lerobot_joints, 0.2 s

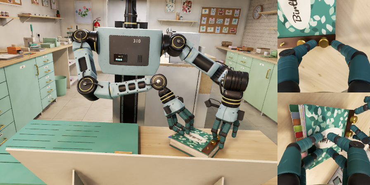R joints 44 -10 -76 87 21 -70 33, 395 248 53, 39 51 -77, 47 61 64, 7, tips 19 -9 129, 19 14 131, -19 14 131, -19 -9 129. L joints 26 58 -22 102 -117 103 155, 450 374 60, 0 0 -100, -68 73 0, 27, tips 18 22 131, 19 -21 131, -19 -56 131, -19 56 131. Torso joints 684. Base. Camera 1062 40 441, -94 2 -33, 0 100 4
{"right_j1.pos": 44.3, "right_j2.pos": -10.0, "right_j3.pos": -76.1, "right_j4.pos": 86.9, "right_j5.pos": 20.7, "right_j6.pos": -70.5, "right_j7.pos": 33.4, "right_grip.pos": 6, "right_thumb_x.pos": 18.6, "right_thumb_y.pos": -8.7, "right_thumb_z.pos": 128.9, "right_index_x.pos": 18.6, "right_index_y.pos": 14.1, "right_index_z.pos": 130.6, "right_middle_x.pos": -18.6, "right_middle_y.pos": 14.3, "right_middle_z.pos": 130.8, "right_ring_x.pos": -18.6, "right_ring_y.pos": -8.7, "right_ring_z.pos": 128.6, "left_j1.pos": 26.2, "left_j2.pos": 58.0, "left_j3.pos": -21.9, "left_j4.pos": 102.1, "left_j5.pos": -116.9, "left_j6.pos": 102.8, "left_j7.pos": 155.4, "left_grip.pos": 24, "left_thumb_x.pos": 18.3, "left_thumb_y.pos": 21.5, "left_thumb_z.pos": 131.2, "left_index_x.pos": 18.6, "left_index_y.pos": -21.5, "left_index_z.pos": 131.3, "left_middle_x.pos": -18.6, "left_middle_y.pos": -56.0, "left_middle_z.pos": 130.7, "left_ring_x.pos": -18.6, "left_ring_y.pos": 56.1, "left_ring_z.pos": 131.0, "t1.pos": 684.1, "forward.pos": 0.0, "left.pos": 0.0, "turn_left.pos": 0.0}

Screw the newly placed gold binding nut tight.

{"right_j1.pos": 44.2, "right_j2.pos": -10.0, "right_j3.pos": -76.3, "right_j4.pos": 86.4, "right_j5.pos": 20.5, "right_j6.pos": -70.2, "right_j7.pos": 33.4, "right_grip.pos": 11, "right_thumb_x.pos": 18.6, "right_thumb_y.pos": -14.6, "right_thumb_z.pos": 131.3, "right_index_x.pos": 18.6, "right_index_y.pos": 13.6, "right_index_z.pos": 130.7, "right_middle_x.pos": -18.6, "right_middle_y.pos": 14.4, "right_middle_z.pos": 130.8, "right_ring_x.pos": -18.6, "right_ring_y.pos": -13.6, "right_ring_z.pos": 130.4, "left_j1.pos": 26.1, "left_j2.pos": 58.0, "left_j3.pos": -21.8, "left_j4.pos": 102.1, "left_j5.pos": -116.9, "left_j6.pos": 102.7, "left_j7.pos": 155.4, "left_grip.pos": 22, "left_thumb_x.pos": 18.3, "left_thumb_y.pos": 18.5, "left_thumb_z.pos": 131.2, "left_index_x.pos": 18.6, "left_index_y.pos": -19.4, "left_index_z.pos": 131.3, "left_middle_x.pos": -18.6, "left_middle_y.pos": -56.5, "left_middle_z.pos": 130.6, "left_ring_x.pos": -18.6, "left_ring_y.pos": 56.3, "left_ring_z.pos": 130.9, "t1.pos": 683.8, "forward.pos": 0.1, "left.pos": 0.1, "turn_left.pos": 0.0}
